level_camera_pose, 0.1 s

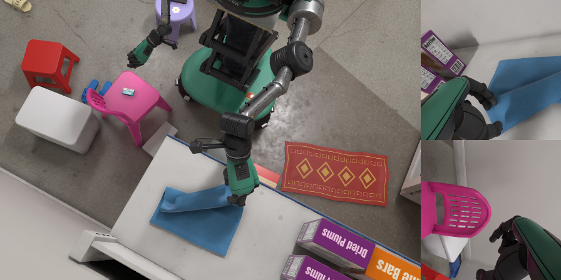R -333 1612 854, -77 61 17, -22 1 -98, 34, tips 15 13 125, 15 80 126, 7 43 74, -10 40 66, -21 39 60. L 72 1023 158, -11 99 -8, -30 5 95, 26, tips 15 -26 124, 24 -68 125, 6 -67 125, -10 -40 66, -22 -39 59. Camera 2189, 2 96 28, 100 -2 0
R417903463423561517478501402034t500500500i500500500m500500500r500500500l500500500 L518756290489599492470505595026t500500500i500500500m500500500r500500500l500500500

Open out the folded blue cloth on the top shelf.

Ri500501500 L518757289489599491470505595027t500501500l500499500
